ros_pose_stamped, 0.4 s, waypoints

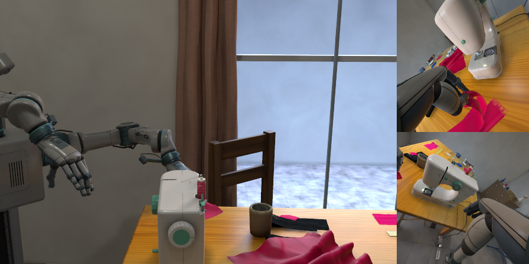R 599 0 1029, 0 0 -100, 88 48 0, 93, tips 15 -10 122, 21 103 119, 4 105 123, -13 105 119, -28 101 98. L 554 401 852, 13 0 -99, -99 1 -13, 0, tips 17 -44 118, 23 -55 121, 4 -48 122, -12 -48 120, -28 -50 106. Camera 1686 -515 1488, -73 63 -26, 66 75 0
right_pose: {position: {x: 0.5988, y: -0.0003, z: 1.0289}, orientation: {x: 0.510, y: 0.860, z: 0.000, w: 0.000}}
right_gripper: {position: 0.0931}
right_thumb: {thumb_x: 0.0148, thumb_y: -0.0097, thumb_z: 0.1220}
right_index: {index_x: 0.0213, index_y: 0.1034, index_z: 0.1191}
right_middle: {middle_x: 0.0039, middle_y: 0.1051, middle_z: 0.1229}
right_ring: {ring_x: -0.0126, ring_y: 0.1054, ring_z: 0.1195}
right_little: {little_x: -0.0284, little_y: 0.1015, little_z: 0.0984}
left_pose: {position: {x: 0.5545, y: 0.4014, z: 0.8515}, orientation: {x: -0.702, y: 0.709, z: -0.045, w: 0.045}}
left_gripper: {position: 0.0000}
left_thumb: {thumb_x: 0.0167, thumb_y: -0.0437, thumb_z: 0.1175}
left_index: {index_x: 0.0234, index_y: -0.0549, index_z: 0.1211}
left_middle: {middle_x: 0.0036, middle_y: -0.0485, middle_z: 0.1219}
left_ring: {ring_x: -0.0121, ring_y: -0.0479, ring_z: 0.1198}
left_little: {little_x: -0.0278, little_y: -0.0502, little_z: 0.1062}

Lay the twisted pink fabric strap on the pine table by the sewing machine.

right_pose: {position: {x: 0.5986, y: -0.0003, z: 1.0290}, orientation: {x: 0.510, y: 0.860, z: 0.000, w: 0.000}}
left_pose: {position: {x: 0.5497, y: 0.3749, z: 0.8230}, orientation: {x: -0.703, y: 0.710, z: -0.035, w: 0.031}}
left_gripper: {position: 0.0002}
left_thumb: {thumb_x: 0.0183, thumb_y: -0.0617, thumb_z: 0.1084}
left_index: {index_x: 0.0193, index_y: -0.0359, index_z: 0.1125}
left_middle: {middle_x: 0.0047, middle_y: -0.0418, middle_z: 0.1184}
left_little: {little_x: -0.0278, little_y: -0.0501, little_z: 0.1065}
